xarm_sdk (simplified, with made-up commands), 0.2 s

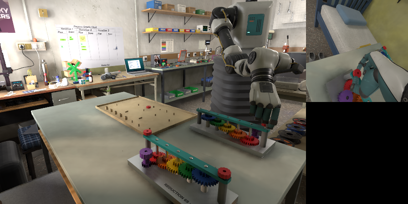R 653 -205 909, 0 -2 -100, 97 -25 0, 11, tips 18 29 106, 18 64 108, 6 45 64, -10 43 56, -22 42 51. Base. Camera 1183 -528 1160, -95 -4 -30, -4 100 -3
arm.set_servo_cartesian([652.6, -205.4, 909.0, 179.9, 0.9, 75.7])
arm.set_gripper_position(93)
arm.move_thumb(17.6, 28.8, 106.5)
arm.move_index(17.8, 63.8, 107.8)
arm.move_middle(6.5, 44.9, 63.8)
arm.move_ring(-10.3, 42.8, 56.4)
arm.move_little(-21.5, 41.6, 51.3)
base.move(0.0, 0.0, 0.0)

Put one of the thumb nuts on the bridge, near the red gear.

arm.set_servo_cartesian([652.6, -205.4, 907.5, 180.0, 0.9, 75.8])
arm.set_gripper_position(0)
arm.move_thumb(17.3, 31.2, 104.9)
arm.move_index(18.7, 58.4, 105.6)
arm.move_middle(6.5, 45.0, 63.8)
arm.move_ring(-10.1, 42.3, 56.6)
arm.move_little(-20.7, 40.8, 51.9)
